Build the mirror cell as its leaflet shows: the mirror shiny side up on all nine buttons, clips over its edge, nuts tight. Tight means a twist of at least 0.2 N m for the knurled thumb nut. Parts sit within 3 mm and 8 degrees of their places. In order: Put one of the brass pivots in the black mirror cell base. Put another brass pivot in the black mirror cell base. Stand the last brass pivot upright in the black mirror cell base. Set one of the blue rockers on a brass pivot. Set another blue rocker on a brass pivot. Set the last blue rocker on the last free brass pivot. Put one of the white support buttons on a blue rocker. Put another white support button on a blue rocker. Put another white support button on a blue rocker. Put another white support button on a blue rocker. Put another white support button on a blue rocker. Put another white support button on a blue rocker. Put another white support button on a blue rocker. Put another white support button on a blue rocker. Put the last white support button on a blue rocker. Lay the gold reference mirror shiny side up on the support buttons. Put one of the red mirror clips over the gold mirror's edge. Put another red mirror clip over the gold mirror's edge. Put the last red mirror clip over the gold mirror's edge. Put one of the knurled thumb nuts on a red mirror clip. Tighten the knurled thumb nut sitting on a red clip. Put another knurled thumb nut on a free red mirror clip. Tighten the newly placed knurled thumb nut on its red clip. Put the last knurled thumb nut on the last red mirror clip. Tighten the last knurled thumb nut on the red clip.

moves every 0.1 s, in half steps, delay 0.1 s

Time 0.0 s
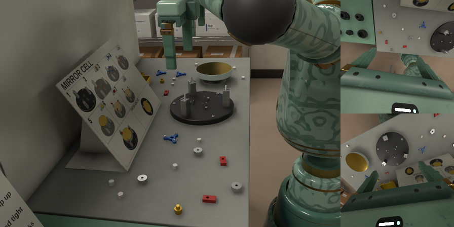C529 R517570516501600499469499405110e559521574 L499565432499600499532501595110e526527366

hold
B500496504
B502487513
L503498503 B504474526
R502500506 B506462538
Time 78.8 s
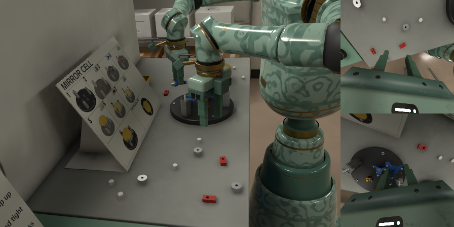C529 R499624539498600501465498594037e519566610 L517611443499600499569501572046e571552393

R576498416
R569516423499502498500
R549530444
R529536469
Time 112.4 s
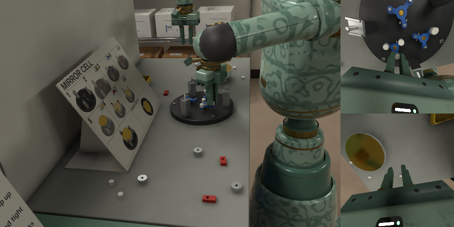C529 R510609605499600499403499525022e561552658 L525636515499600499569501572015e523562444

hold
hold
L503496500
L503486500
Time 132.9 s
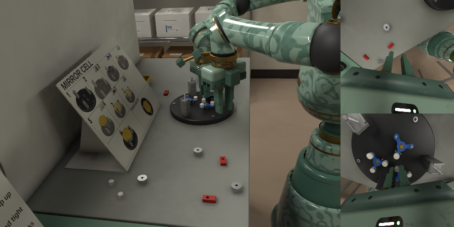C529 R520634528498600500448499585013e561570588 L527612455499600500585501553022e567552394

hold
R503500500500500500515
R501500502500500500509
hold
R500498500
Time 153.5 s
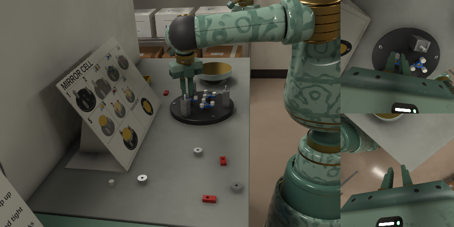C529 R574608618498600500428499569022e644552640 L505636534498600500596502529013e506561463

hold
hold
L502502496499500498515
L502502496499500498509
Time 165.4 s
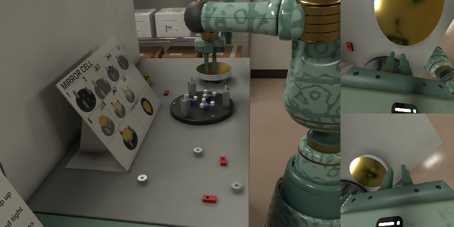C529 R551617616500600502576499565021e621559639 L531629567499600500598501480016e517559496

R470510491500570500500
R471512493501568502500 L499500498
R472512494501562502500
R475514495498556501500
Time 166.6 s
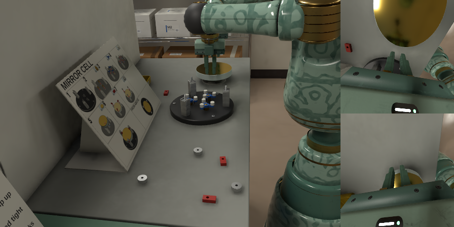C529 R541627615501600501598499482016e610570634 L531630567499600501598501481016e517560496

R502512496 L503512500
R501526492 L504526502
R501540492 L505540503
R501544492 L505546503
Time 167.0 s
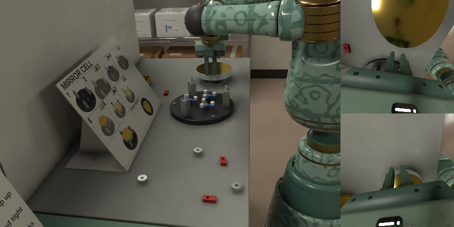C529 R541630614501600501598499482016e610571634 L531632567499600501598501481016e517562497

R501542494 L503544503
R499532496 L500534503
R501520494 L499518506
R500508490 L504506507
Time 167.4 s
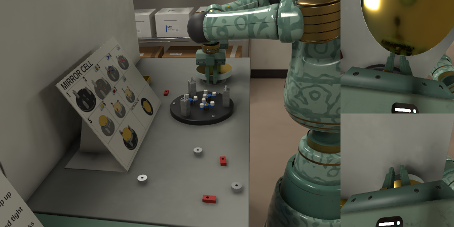C529 R541638613501600501598499482016e609575632 L532641568499600501598501481016e519568498

R501500492 L502498506
hold
hold
hold
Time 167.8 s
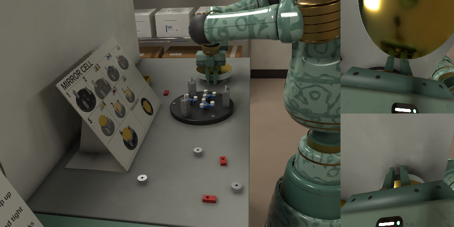C529 R541639612501600501598499482016e609576632 L532642569499600501598501481016e520568499

R500498497 L503500503
R500498490 L504500507
R499500486 L505500512
R497500484 L504498515
R496500480 L506498516
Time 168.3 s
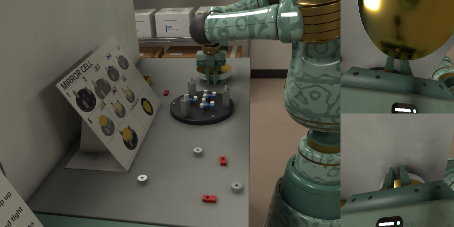C529 R541639611501600502598499481016e609576632 L532642570499600500598501480016e521569500

L505498519
hold
hold
hold
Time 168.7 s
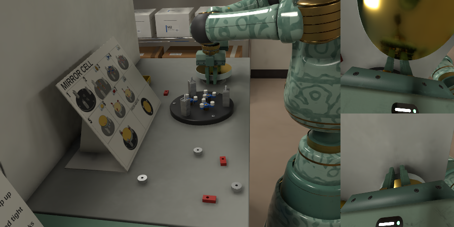C529 R541639611501600504598499481016e608576632 L532642570498600499598501480016e521569501

hold
R498494478 L507492518
R498484478 L507482518
R497466477 L507464518
R497450474 L509450514
R497444474 L510444512
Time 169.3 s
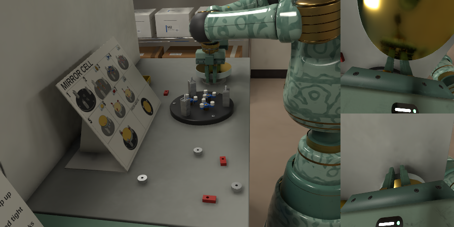C529 R540637612502600504598499480016e608575632 L532640570498600498598501480016e521567501

R497444477 L509444514
R495446475 L507444512
R495446468 L507444505
R493448459 L505446496
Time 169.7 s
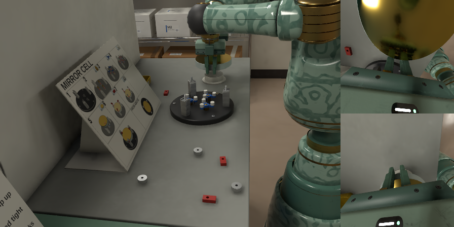C529 R540627611502600504598499481016e608570633 L532630570498600499598502480016e519561500

R491452451 L501450489
R487462441 L496460480
R484474427 L493472469
R482484419 L491482458
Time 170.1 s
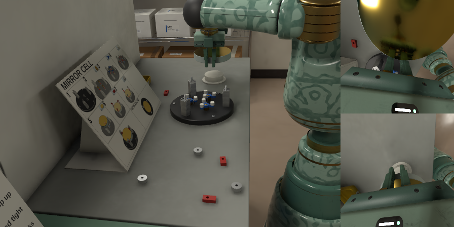C529 R539619606502600504598499481016e605566632 L530622565498600499598502480016e516555494

R480490413 L491488451
R479492411 L489490449
R480492410 L489490449
R482492412 L489490452
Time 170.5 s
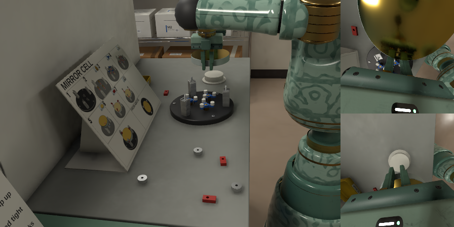C529 R535617594502600504598499480016e597566628 L526620552498600499598502480016e510553482

R480494413 L487492453
R480494413 L487492453
R479494411 L487492453
R479492411 L486490452
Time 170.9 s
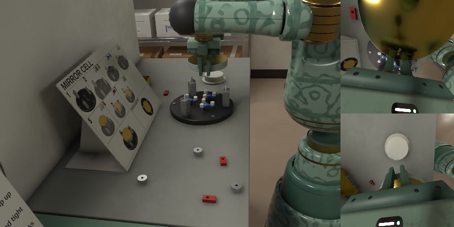C529 R531618580502600504598499480016e588567621 L522620539498600499598502480016e507552469

R480492410 L488490451
R480492410 L492490450
R482494412 L492492450
R482494412 L493492451
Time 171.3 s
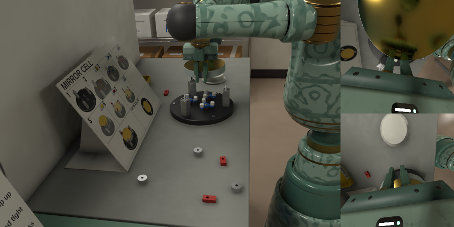C529 R527617566503600504598498480016e580568612 L518620525498600498598502480016e505552455

R481494414 L492490455
R482496422 L492492462
R485498432 L494496474
R489508442 L497506484
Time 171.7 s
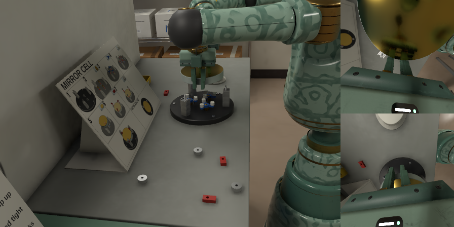C529 R523618554503600504598498481016e573568603 L515621512498600498598502481016e506552442

R489516452 L499514493
R492520462 L503518503
R497518471 L505516512
R500514474 L507514518
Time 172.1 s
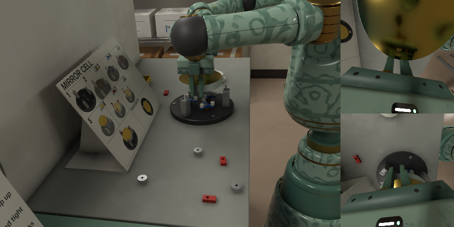C529 R521622548503600504598498481016e570571598 L513625506498600498598502481016e507555436

R501510476 L507510518
R501502476 L508502516
hold
L508492519
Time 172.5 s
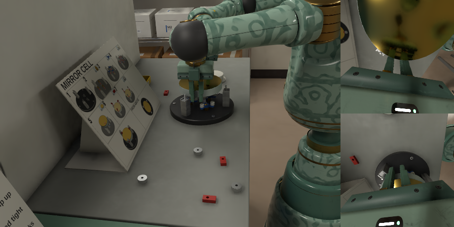C529 R521626548502600504598498481016e571573597 L513628506498600498598502480016e507557436

hold
hold
R501496476 L508496516
R502502475 L508500516
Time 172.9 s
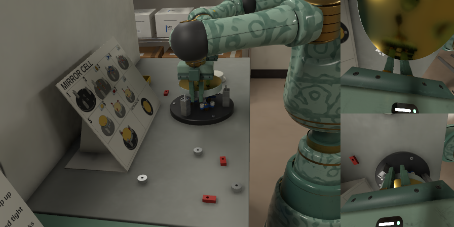C529 R521626548502600504598498481016e571573597 L513629506498600498598502480016e507558436

R502506475 L510504518
R502508477 L510508518506500498500
R502510477 L509510521
R501510476 L509512521
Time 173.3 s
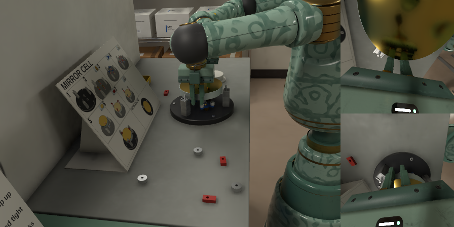C529 R522629547502600504598498481017e571575597 L513632506498600498598502480016e507559436

R499508477 L508508519
R498506476 L507504518
R499504477 L507502518
R499504477 L507502518
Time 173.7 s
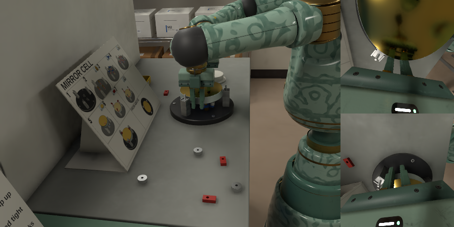C529 R522632547502600504598498481017e571577597 L513635506498600498598502480016e507561437

R499502480 L508502519
R499502480 L508500519
L507496518
L507496518
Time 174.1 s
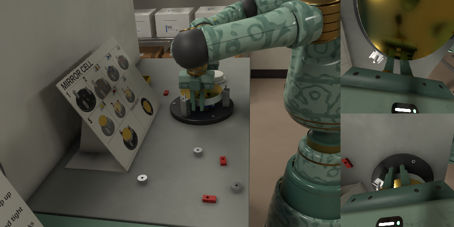C529 R522634548502600504598499481017e572578596 L513637506498600498598502480016e507562437

hold
hold
R501498486 L506496511
R503498495 L504496502
R505498503 L502496493
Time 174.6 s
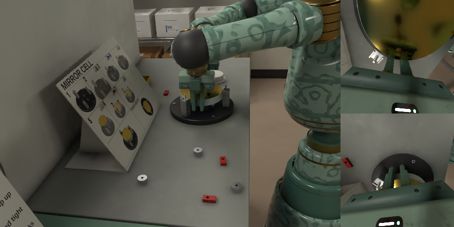C529 R522634547501600503598499481017e572578597 L514637506498600499598502480016e508562437

R506494511 L501494486
R503484510 L500488487
R502472509 L501478494
R518458524 L502460499
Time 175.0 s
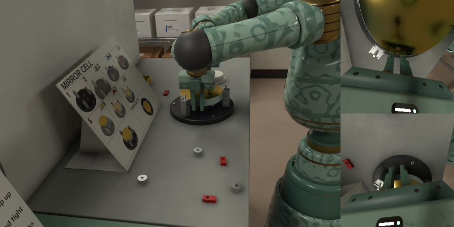C529 R523632549501600501598499482016e573578599 L513635504499600501598501480016e508562433

R538452549 L501444502
R556458578 L501434502
R569472596 L503438500
R575474607 L502452499
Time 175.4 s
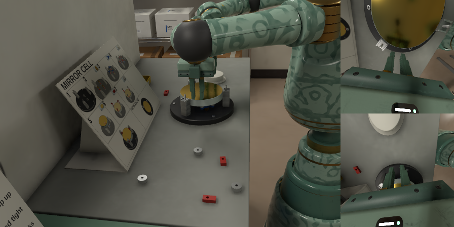C529 R531623561500600501598500482016e579573610 L514623504499600501598502480016e509556432

R577472610 L500468500
R580470610 L500484500
R581472607
R579470609
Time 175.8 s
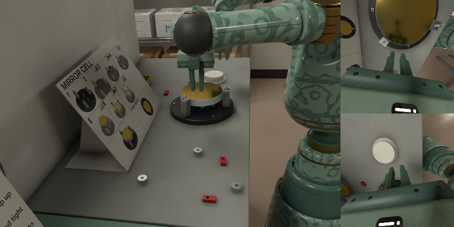C529 R547618583500600501598500482016e598569628 L514618504499600501598501480016e509552431

R581470607
R582470606
R582472603
R572476594
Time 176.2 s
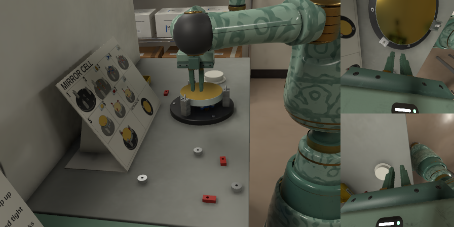C529 R564611605500600501598500482016e624563639 L514618504499600501598501480016e509552431

R562482581
R544488560
R529494538
R515496519
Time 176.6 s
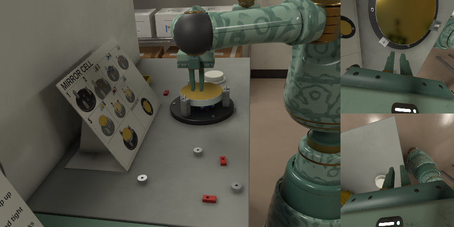C529 R575608620501600501598500482016e643559640 L514618504499600501598501480016e509552431

hold
hold
hold
B500500503
B500498513
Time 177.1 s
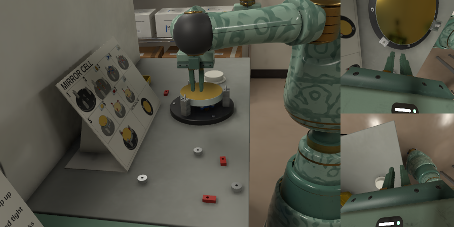C529 R576608622501600501598499482016e646559640 L514618504499600501598501480016e509552431

B501494528
B501491543
B501489555
B502487565
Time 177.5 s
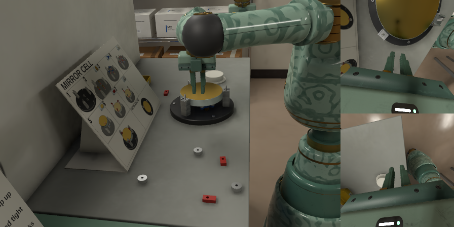C529 R568608620501600501599499489016e636559644 L514618498499600500599501488016e515552425

B502486571
B502486576
B502486576
B502486572
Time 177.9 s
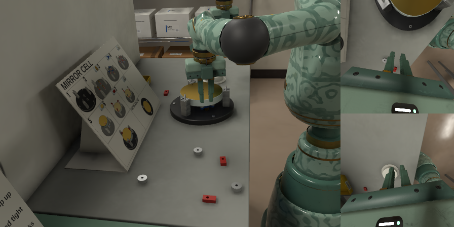C529 R547608612501600501600499509016e609559649 L519618481499600500600501508016e535552410

B501487565
B501489556
B501492543
B501494529
